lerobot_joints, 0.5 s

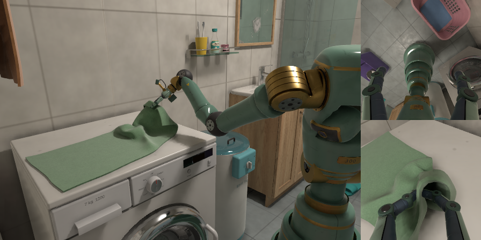R joints 145 146 -24 79 -140 100 -130, -249 -586 958, 20 -76 -61, -98 -17 -10, 1, tips 0 -7 95, 0 5 94. L joints 100 18 -69 101 -82 111 -4, 357 -4 1022, 0 0 -100, 0 -100 0, 83, tips 0 50 96, 0 -49 97. Torso joints 311. Camera 711 -394 1204, -95 -8 -30, -7 100 -3
{"right_j1.pos": 145.4, "right_j2.pos": 145.9, "right_j3.pos": -24.2, "right_j4.pos": 78.6, "right_j5.pos": -140.0, "right_j6.pos": 99.9, "right_j7.pos": -129.7, "right_grip.pos": 1, "right_thumb_x.pos": 0.0, "right_thumb_y.pos": -6.7, "right_thumb_z.pos": 94.6, "right_index_x.pos": 0.0, "right_index_y.pos": 5.3, "right_index_z.pos": 94.1, "left_j1.pos": 99.9, "left_j2.pos": 17.9, "left_j3.pos": -68.7, "left_j4.pos": 101.5, "left_j5.pos": -81.8, "left_j6.pos": 111.2, "left_j7.pos": -4.2, "left_grip.pos": 100, "left_thumb_x.pos": 0.0, "left_thumb_y.pos": 49.7, "left_thumb_z.pos": 96.4, "left_index_x.pos": 0.0, "left_index_y.pos": -49.3, "left_index_z.pos": 96.7, "t1.pos": 310.7}

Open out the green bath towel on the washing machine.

{"right_j1.pos": 155.5, "right_j2.pos": 146.9, "right_j3.pos": -22.3, "right_j4.pos": 88.1, "right_j5.pos": -144.9, "right_j6.pos": 104.4, "right_j7.pos": -129.9, "right_grip.pos": 0, "right_thumb_x.pos": 0.0, "right_thumb_y.pos": 16.4, "right_thumb_z.pos": 77.4, "right_index_x.pos": 0.0, "right_index_y.pos": -25.1, "right_index_z.pos": 67.1, "left_j1.pos": 99.7, "left_j2.pos": 17.9, "left_j3.pos": -68.8, "left_j4.pos": 101.6, "left_j5.pos": -81.9, "left_j6.pos": 111.0, "left_j7.pos": -4.2, "left_grip.pos": 100, "left_thumb_x.pos": 0.0, "left_thumb_y.pos": 49.7, "left_thumb_z.pos": 96.4, "left_index_x.pos": 0.0, "left_index_y.pos": -49.3, "left_index_z.pos": 96.7, "t1.pos": 311.8}
